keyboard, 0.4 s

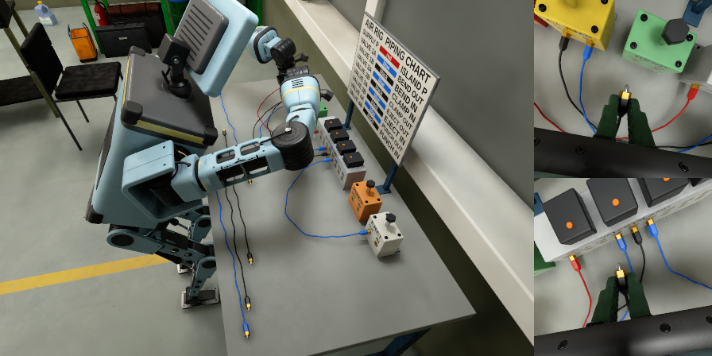R 158 726 907, 26 97 0, 3 0 -100, 14. L 110 732 1123, 24 97 10, 35 1 -94, 14. Base. Camera 861, 0 74 67, 100 0 0

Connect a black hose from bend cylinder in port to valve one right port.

R> d16 f61 w18 q9 x14 L> d29 f56 s34 e7 x14
